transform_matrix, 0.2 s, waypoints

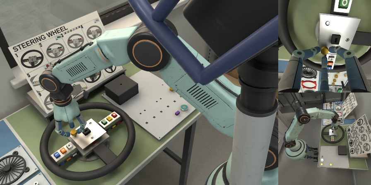R 523 230 96, 1 1 -100, -87 49 0, 27, tips 0 -22 147, 19 11 147, -19 11 147. Base. Camera -84 494 823, 51 -53 -68, -75 -66 -5
matrix: -0.486 -0.874 0.009 0.523 -0.874 0.487 0.012 0.230 -0.015 -0.002 -1.000 0.096; gripper: 0.027; thumb: 0.000 -0.022 0.147; index: 0.019 0.011 0.147; middle: -0.019 0.011 0.147
base: 0.000 0.000 0.000

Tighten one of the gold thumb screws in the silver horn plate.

matrix: -0.124 -0.992 0.006 0.523 -0.992 0.124 0.006 0.229 -0.007 -0.005 -1.000 0.096; index: 0.018 0.010 0.147
